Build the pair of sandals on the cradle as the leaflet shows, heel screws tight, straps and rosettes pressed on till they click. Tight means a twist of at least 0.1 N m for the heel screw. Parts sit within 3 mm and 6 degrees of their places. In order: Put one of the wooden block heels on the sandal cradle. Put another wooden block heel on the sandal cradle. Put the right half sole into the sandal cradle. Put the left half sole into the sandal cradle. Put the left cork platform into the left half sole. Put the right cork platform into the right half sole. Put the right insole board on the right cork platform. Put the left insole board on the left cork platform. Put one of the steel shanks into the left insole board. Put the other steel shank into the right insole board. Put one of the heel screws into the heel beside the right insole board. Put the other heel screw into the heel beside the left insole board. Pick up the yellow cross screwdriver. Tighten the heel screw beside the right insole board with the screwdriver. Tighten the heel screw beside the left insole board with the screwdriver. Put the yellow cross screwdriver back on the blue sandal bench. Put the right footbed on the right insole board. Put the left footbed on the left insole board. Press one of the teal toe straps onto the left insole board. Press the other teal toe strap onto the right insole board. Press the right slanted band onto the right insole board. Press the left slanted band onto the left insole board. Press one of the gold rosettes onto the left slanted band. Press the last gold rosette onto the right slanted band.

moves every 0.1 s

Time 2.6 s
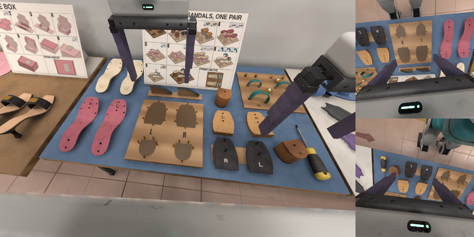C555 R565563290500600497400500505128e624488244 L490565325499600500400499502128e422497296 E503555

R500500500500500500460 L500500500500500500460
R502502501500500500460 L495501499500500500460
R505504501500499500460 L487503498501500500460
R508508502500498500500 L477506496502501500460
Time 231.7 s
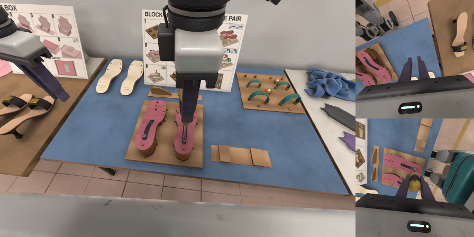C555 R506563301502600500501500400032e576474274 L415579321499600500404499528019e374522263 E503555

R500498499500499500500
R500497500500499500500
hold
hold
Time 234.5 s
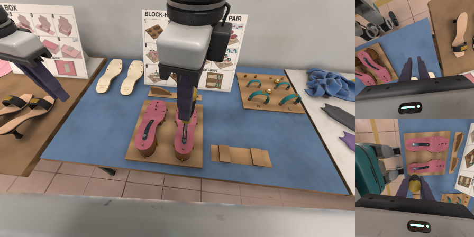C555 R509562299498600500522500598032e582501295 L415579321499600500404499528019e374522263 E503555

R500500500500455500500
R500500499500455500500e499510505
R500500500500455500500
R501500500500455500500
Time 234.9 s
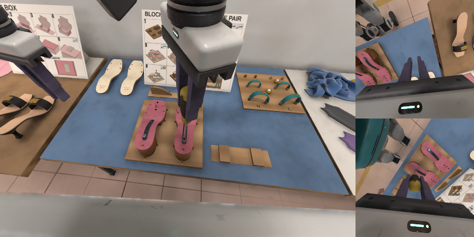C555 R510562300498600499455500589032e582506298 L415579321499600500404499528019e374522263 E503555

R500500500500455500500
R499500499500455499500e498507503
R499500499500455499500e499498499
R501500500500455500500
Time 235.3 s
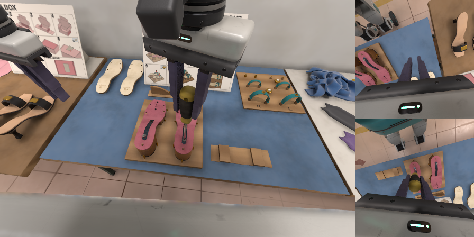C555 R510562301499600498409500541032e581508299 L415579321499600500404499528019e374522263 E503555

R500500500500455500500e501501501
R500500500500464500500e501494498
R500499500500481500500
hold
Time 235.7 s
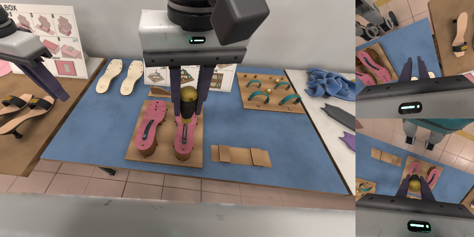C555 R509562302500600498400500491032e582508299 L415579321499600500404499528019e374522263 E503555

hold
hold
R500500500
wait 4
R499500501
hold
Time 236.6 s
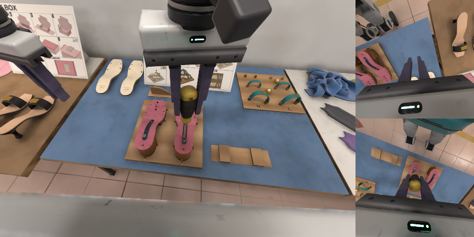C555 R509562302500600498400500491032e582508299 L415579321499600500404499528019e374522263 E503555

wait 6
R500500500
R500501500
R500502500
R500503501
R500503501
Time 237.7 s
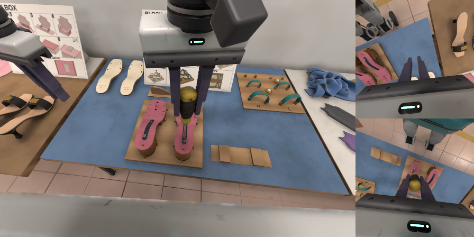C555 R509563302500600498400500491032e582509299 L415579321499600500404499528019e374522263 E503555

R500502500
R500503500
hold
R500502500
hold
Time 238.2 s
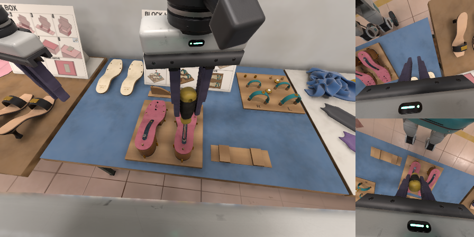C555 R509563302500600498400500491032e582509299 L415579321499600500404499528019e374522263 E503555

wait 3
R500503500
R500504500
hold
R500504500500505500500
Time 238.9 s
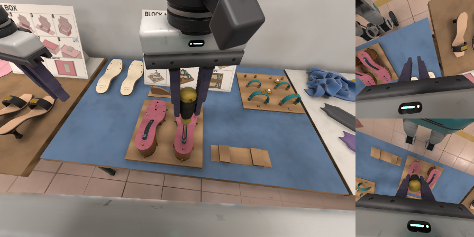C555 R509563302500600498400500491032e582509299 L415579321499600500404499528019e374522263 E503555

R500503500500516500500
R500503500500525500500
R500504500500529500500
R500504500500529500500
